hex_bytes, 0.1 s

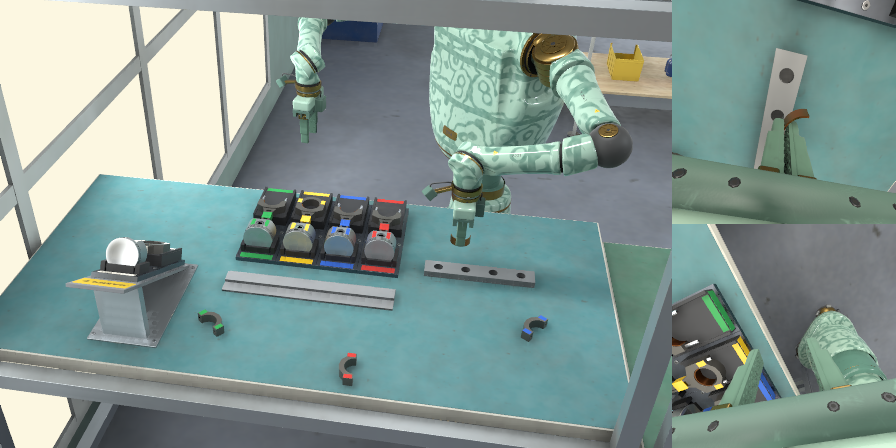R -65 991 1866, 0 100 0, 33 0 94, 50. L 301 1054 1464, 1 100 0, 17 0 99, 3. Base. Camera 1152, 0 57 82, 100 -1 0

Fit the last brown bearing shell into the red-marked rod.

8008008008008008008AC8EA8B77F47FC80A80DFF3800800800
